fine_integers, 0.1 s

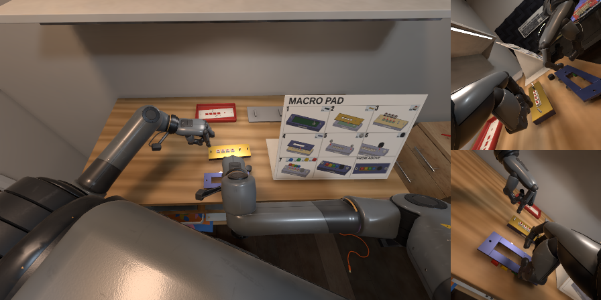R 357 110 55, 9 2 -100, 92 38 9, 9, tips 17 28 108, 26 64 109, 6 43 75, -13 40 67. L 451 232 65, 19 -36 -91, -43 81 -40, 0, tips 24 -43 81, 23 -47 124, 6 -44 75, -13 -40 67. Head 22 56. Camera 116 27 595, 52 21 -83, 37 -93 0
35716,10981,5526,17152,25578,1071,921,1717,2817,10806,2553,6434,10918,560,4342,7462,-1309,4001,6658,45099,23204,6511,-7260,28912,-6101,0,2361,-4346,8068,2348,-4709,12379,560,-4388,7481,-1306,-3986,6703,3824,9779

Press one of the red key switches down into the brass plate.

35753,10981,5528,17156,25577,1067,922,1718,2824,10806,2597,6436,10916,560,4352,7425,-1329,3998,6616,46005,20979,5998,-7247,28920,-6141,0,2346,-4433,8027,2362,-4672,12426,560,-4406,7557,-1296,-3987,6692,3820,9779
